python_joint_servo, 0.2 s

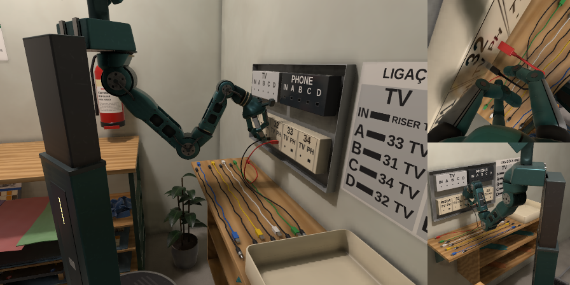R joints 44 37 117 -1 -91 167, 449 -387 220, 18 -39 -90, -77 51 -37, 29, tips 0 30 106, 17 10 151, -17 10 152. Torso joints 651. Base. Camera -421 -826 493, 75 60 -30, 63 -78 1
arm.servo_j([0.762, 0.642, 2.048, -0.016, -1.589, 2.913])
arm.gripper.move(0.029)
arm.move_thumb(0.000, 0.030, 0.106)
arm.move_index(0.017, 0.010, 0.151)
arm.move_middle(-0.017, 0.010, 0.152)
torso.move(0.651)
base.move(0.000, 0.000, 0.000)

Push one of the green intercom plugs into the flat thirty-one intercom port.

arm.gripper.move(0.027)
arm.move_thumb(0.000, 0.029, 0.106)
arm.move_index(0.016, 0.009, 0.152)
arm.move_middle(-0.016, 0.009, 0.152)
